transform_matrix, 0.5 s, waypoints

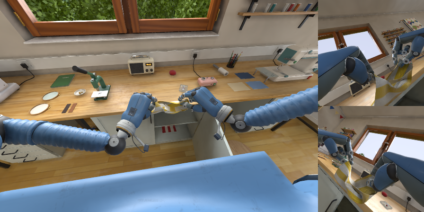R 558 -228 949, 65 46 -60, 49 34 80, 0, tips 31 63 197, 31 90 199, 11 72 101, -18 69 90. L 559 -46 966, 72 -46 -52, -46 24 -85, 0, tips 25 -62 198, 30 -84 201, 11 -72 102, -18 -69 90. Head -8 46. Camera 97 -14 1414, 68 -9 -72, -14 -99 0
right matrix: -0.575 0.494 0.652 0.558 0.818 0.342 0.463 -0.228 0.006 0.799 -0.601 0.949; gripper: 0.000; thumb: 0.031 0.063 0.197; index: 0.031 0.090 0.199; middle: 0.011 0.072 0.101; ring: -0.018 0.069 0.090
left matrix: -0.519 -0.462 0.719 0.559 -0.854 0.241 -0.461 -0.046 0.040 -0.853 -0.520 0.966; gripper: 0.000; thumb: 0.025 -0.062 0.198; index: 0.030 -0.084 0.201; middle: 0.011 -0.072 0.102; ring: -0.018 -0.069 0.090
head: -0.139 0.804

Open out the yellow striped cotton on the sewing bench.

right matrix: -0.573 0.525 0.630 0.537 0.820 0.364 0.442 -0.228 0.003 0.769 -0.639 0.950; thumb: 0.030 0.089 0.186; index: 0.035 0.063 0.188
left matrix: -0.557 -0.441 0.704 0.550 -0.831 0.293 -0.473 -0.047 0.002 -0.848 -0.530 0.971; thumb: 0.030 -0.094 0.185; index: 0.037 -0.049 0.185; middle: 0.011 -0.071 0.102
